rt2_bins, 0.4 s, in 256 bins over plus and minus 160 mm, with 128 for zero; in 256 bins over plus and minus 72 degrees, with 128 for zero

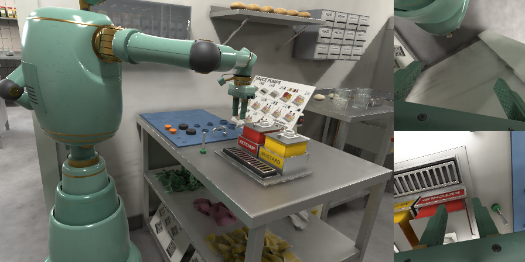R 441 -470 1009, 1 0 -100, 26 96 0, 37. L 70 262 711, 1 2 -100, -53 85 1, 110. Base. Camera -390 -1077 1271, 67 67 -32, 72 -69 5

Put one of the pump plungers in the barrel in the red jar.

0 79 173 104 128 128 128 177 128 128 128 128 128 128 0 128 128 128
